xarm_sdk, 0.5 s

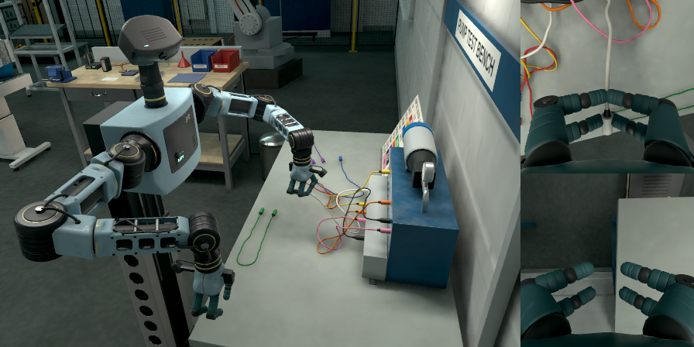R 339 -402 185, 1 0 -100, 1 100 0, 29, tips 19 -22 109, 19 23 109, -19 23 109, -19 -23 109. L 440 184 127, 2 0 -100, -35 -94 -1, 0, tips 19 4 108, 19 -6 107, -19 -12 108, -19 12 108. Base. Camera 656 -996 917, -26 83 -50, 96 26 -6
right.set_servo_cartesian([339.5, -402.3, 185.4, 179.9, 0.4, 179.4])
right.set_gripper_position(220)
right.move_thumb(18.6, -22.5, 109.4)
right.move_index(18.6, 22.7, 109.0)
right.move_middle(-18.6, 22.7, 108.9)
right.move_ring(-18.6, -22.7, 109.3)
left.set_servo_cartesian([439.9, 183.6, 127.5, -179.6, -1.3, -20.6])
left.set_gripper_position(0)
left.move_thumb(18.6, 4.1, 107.5)
left.move_index(18.6, -5.6, 107.3)
left.move_middle(-18.6, -11.6, 107.6)
left.move_ring(-18.6, 12.0, 107.8)
base.move(0.0, 0.0, 0.0)

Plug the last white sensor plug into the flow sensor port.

right.set_servo_cartesian([345.9, -400.3, 183.8, 180.1, 0.1, 179.4])
right.set_gripper_position(223)
right.move_thumb(18.6, -22.3, 108.7)
right.move_index(18.6, 22.8, 109.2)
right.move_middle(-18.6, 22.9, 109.1)
right.move_ring(-18.6, -22.6, 109.4)
left.set_servo_cartesian([446.2, 185.8, 124.4, -179.9, -1.1, -20.5])
left.move_thumb(18.6, -7.8, 96.6)
left.move_index(18.6, 12.6, 89.6)
left.move_middle(-18.6, 8.1, 89.1)
left.move_ring(-18.6, -8.0, 89.2)
base.move(101.6, 30.1, 0.2)
